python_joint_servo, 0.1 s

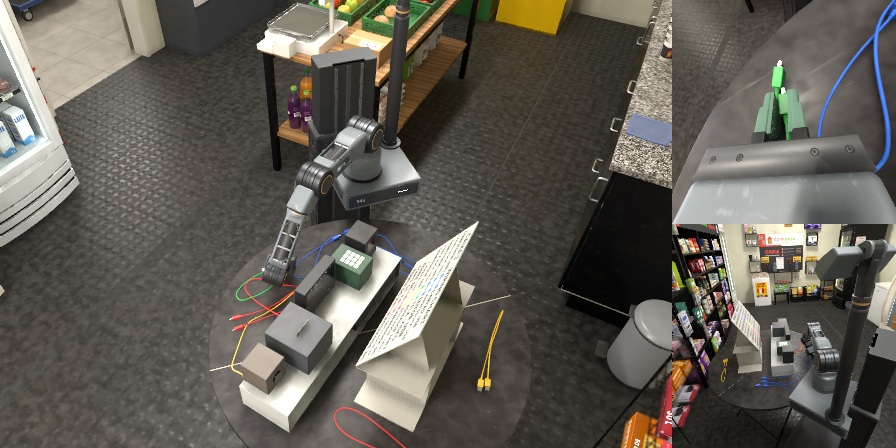R joints 52 81 60 -22 96 -16, 258 -364 27, -77 38 -50, 44 90 0, 12. Torso joints 520. Base. Camera 1545 -642 1535, -66 24 -72, 33 94 1
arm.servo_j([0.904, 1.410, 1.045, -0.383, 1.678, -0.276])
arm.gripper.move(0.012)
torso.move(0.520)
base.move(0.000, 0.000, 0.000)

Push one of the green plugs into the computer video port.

arm.servo_j([0.904, 1.357, 1.084, -0.383, 1.690, -0.281])
arm.gripper.move(0.000)
base.move(0.000, 0.000, -0.001)
